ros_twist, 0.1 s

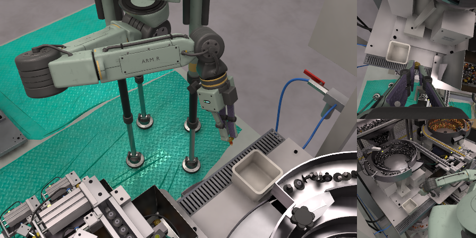R 506 246 274, 32 29 -90, 83 -54 12, 9. Camera 1038 176 1029, -60 -6 -80, -10 100 0

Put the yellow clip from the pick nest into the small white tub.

twist: {linear: {x: -0.098, y: 0.127, z: -0.176}, angular: {x: 0.14, y: 0.13, z: 0.06}}
gripper: {position: 0.009}
